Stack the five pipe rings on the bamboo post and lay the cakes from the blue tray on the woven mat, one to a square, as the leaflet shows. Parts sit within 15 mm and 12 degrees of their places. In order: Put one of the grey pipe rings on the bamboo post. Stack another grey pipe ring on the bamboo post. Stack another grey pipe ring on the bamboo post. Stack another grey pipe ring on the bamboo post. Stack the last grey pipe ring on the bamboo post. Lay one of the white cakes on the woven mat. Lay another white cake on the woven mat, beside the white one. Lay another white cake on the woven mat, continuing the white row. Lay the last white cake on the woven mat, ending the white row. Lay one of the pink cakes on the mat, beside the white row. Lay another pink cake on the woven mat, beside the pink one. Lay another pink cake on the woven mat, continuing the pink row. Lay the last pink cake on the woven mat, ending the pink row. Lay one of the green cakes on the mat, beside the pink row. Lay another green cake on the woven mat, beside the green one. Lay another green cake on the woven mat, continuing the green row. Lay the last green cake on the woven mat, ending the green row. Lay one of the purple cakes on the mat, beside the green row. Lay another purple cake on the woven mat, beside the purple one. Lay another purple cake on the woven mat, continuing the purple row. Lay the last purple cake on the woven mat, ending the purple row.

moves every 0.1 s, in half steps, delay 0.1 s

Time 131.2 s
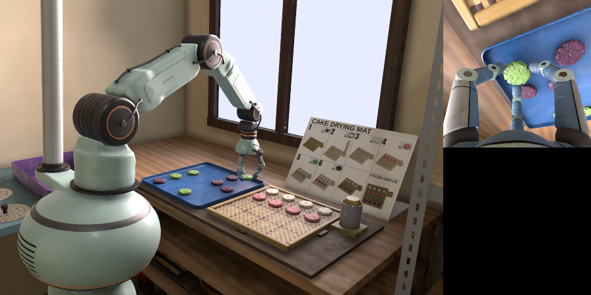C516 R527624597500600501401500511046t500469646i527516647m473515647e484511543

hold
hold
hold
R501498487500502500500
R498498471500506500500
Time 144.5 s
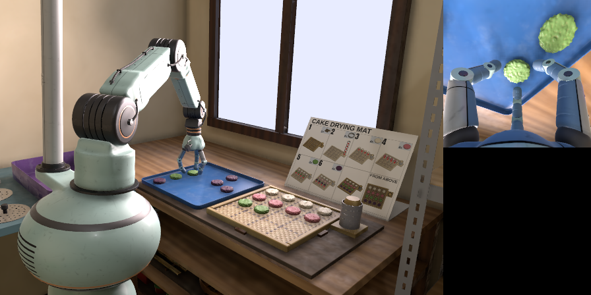C516 R473631626500600500425500566060t500462647i533519647m467519647e456515561

hold
hold
Rt500506500i494497500m505496500
Rt500512500i489494500m511493500
Rt500512500i489494500
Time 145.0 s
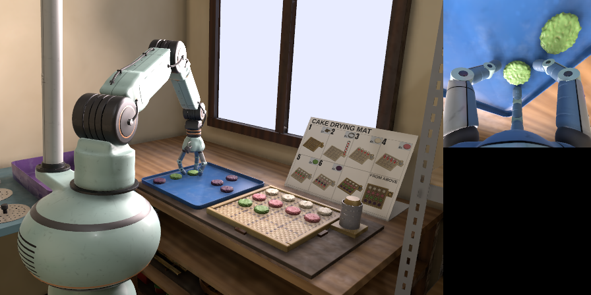C516 R473632626500600500425500566058t500463647i532519647m468519647e456515561

Rt500512500i489493500m511494500
Rt500502499i496497498m504498498
Rt500505497i491494496m508495496
R500504500t500509495i487492493m513492493
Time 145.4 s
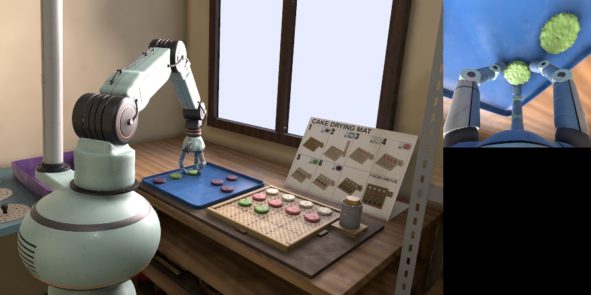C516 R473632626500600500425500566047t500469648i528516648m473516648e456515561

Rm512493495
R500498500i488493495
R500484500
R500468500
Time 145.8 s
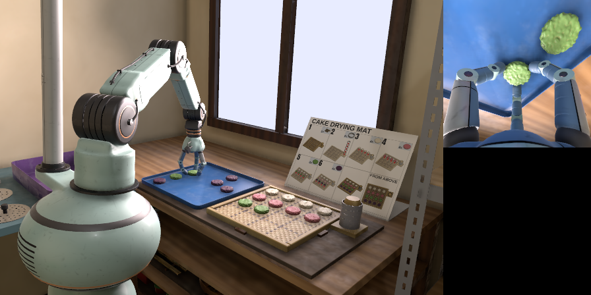C516 R473632626500600500425500566046t500469646i527515647m473515647e456515561

R500456500
R500454500
R500470500
R500490500
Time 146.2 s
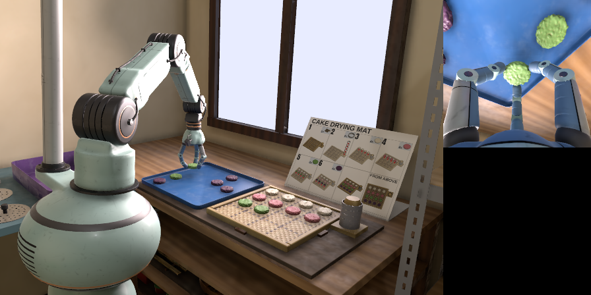C516 R473622626500600500425500566046t500469646i527515647m473515647e455509558

hold
hold
R509498488
R519496473
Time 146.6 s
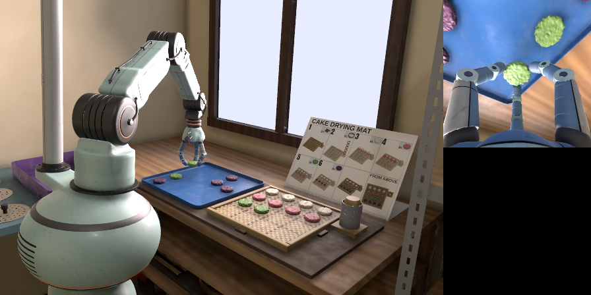C516 R473622625500600500425500566046t500469646i527515647m473515647e455509558

R535496449
R548496427
R556494417
R561496410
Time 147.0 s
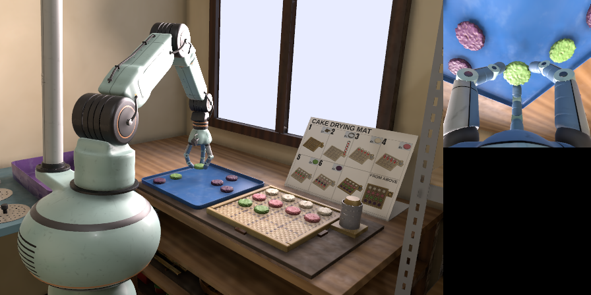C516 R484621610500600501425500566046t500469646i527515647m473515647e461500550

R561498410
R563498411
R563498411
R561500410
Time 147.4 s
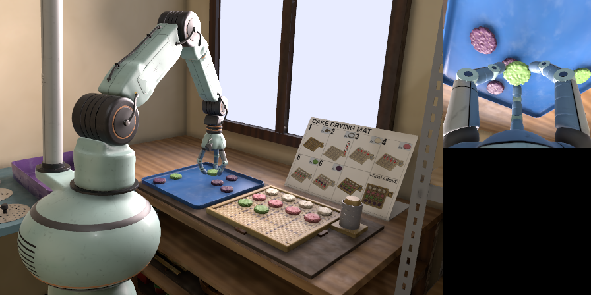C516 R496621593500600501425499566046t500469646i527515647m473515647e467495543

R561500410
R562500408
R561500410
R561500410
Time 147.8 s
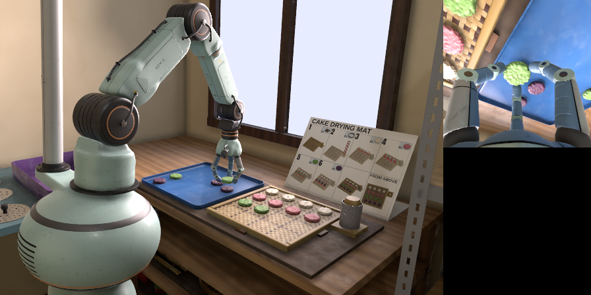C516 R510621573500600500425499566046t500469646i527515647m473515647e475490533

R563500411
R562500408
R564500409
R563500411
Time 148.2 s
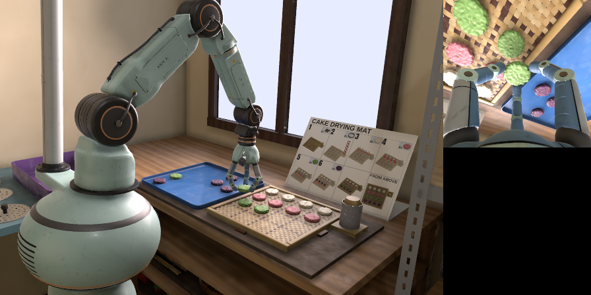C516 R523621553499600500425499566046t500469646i527515647m473515647e483488523

R561500410
R562500408
R561504410
R560510414
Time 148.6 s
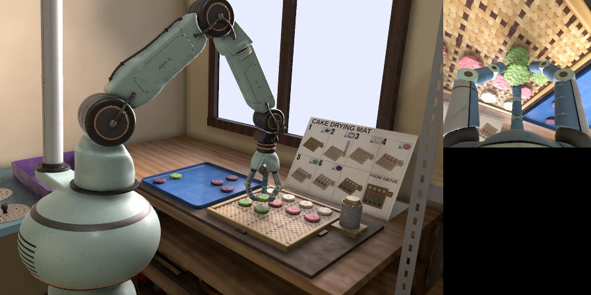C516 R537621533499600500425499566046t500469646i527515647m473515647e491488512

R549522429
R535532449
R519532473
R506526491501500498500
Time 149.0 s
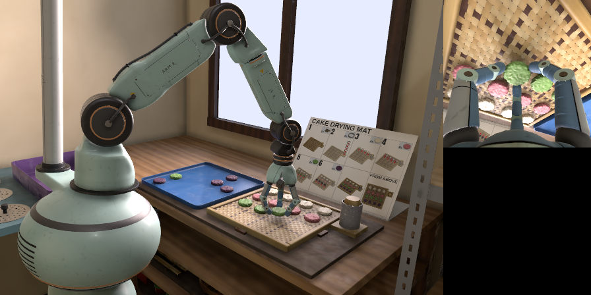C516 R547627518499600500425499566046t500469646i527515647m473515647e500494504

R500516500
R497510501t500507498i491495497m509496497
Rt500502499i497498499m503499499
Rt500499500i501500500m499500500
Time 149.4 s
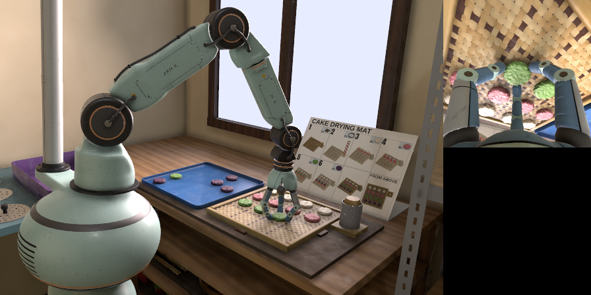C516 R547630518500600500425500566048t500468646i528516647m473516647e501496504

Rt500497500i503501500m497501500
Rt500495500i504502500m496502500
Rt500493500i505503500m494504500
Rt500496500m496503500
Ri502502500
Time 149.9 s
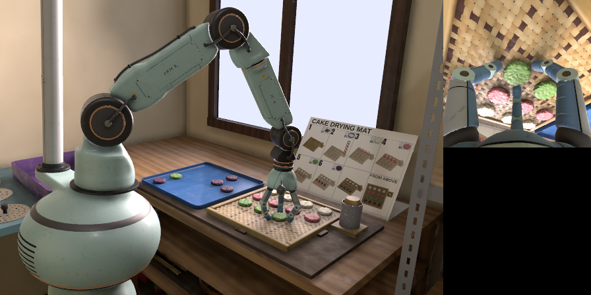C516 R547630518500600500425500566058t500463646i532518647m468518647e501496504

hold
hold
R500486500
R497470503
R480456522
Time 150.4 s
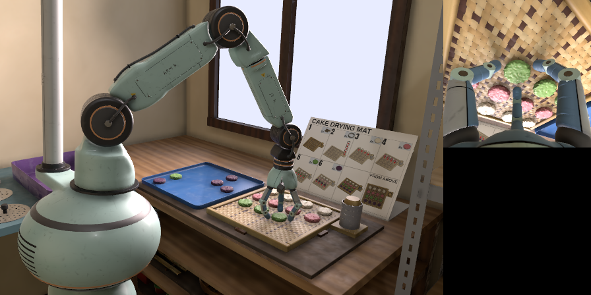C516 R547628519500600500425500566060t500462646i533519647m467519647e500495504

R459452544
R441466563
R429484575
R425496580
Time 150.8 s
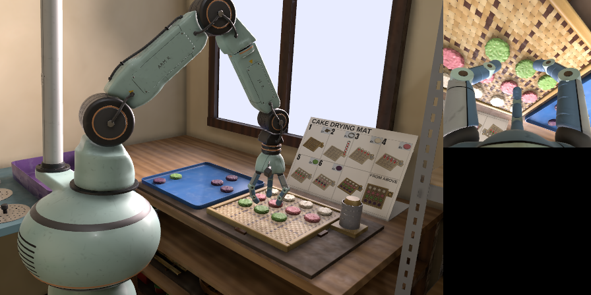C516 R535619532501600500425500566060t500462646i533519647m467519647e490486510

R423500579499500502500
R423500579
R423498579
R423500579
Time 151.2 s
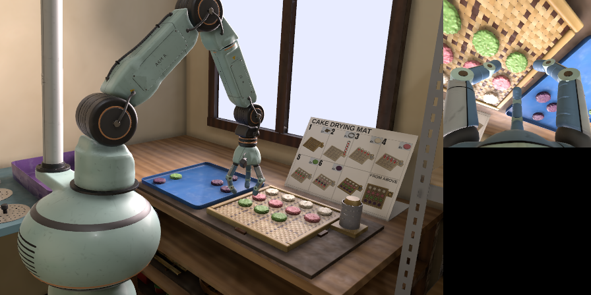C516 R520619547500600500425501566060t500462646i533519647m467519647e483485518

R423500579
R426500578
R425500582
R425500580
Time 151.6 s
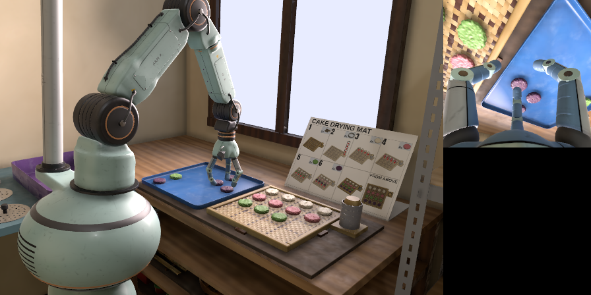C516 R501619567500600500425501566060t500462646i533519647m467519647e472485529

R423500579
R423500579
R423500579
R425500580
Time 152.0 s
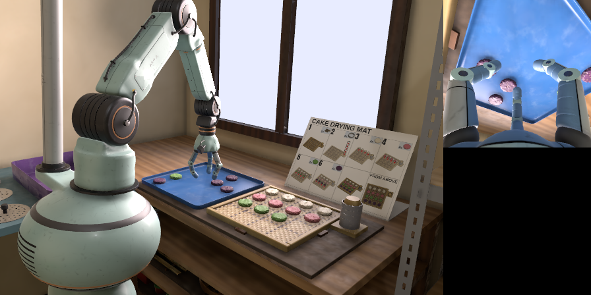C516 R484619585500600500425500566060t500462646i533519647m467519647e462487539

R426502578
R425504580
R426508578
R429516575
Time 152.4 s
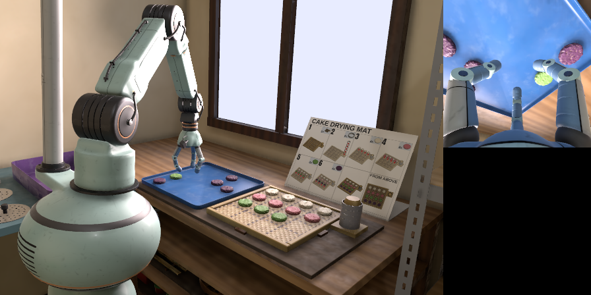C516 R469620600500600500425500566060t500462646i533519647m467519647e455491545

R437522566
R456522547
R474518526
R489510513
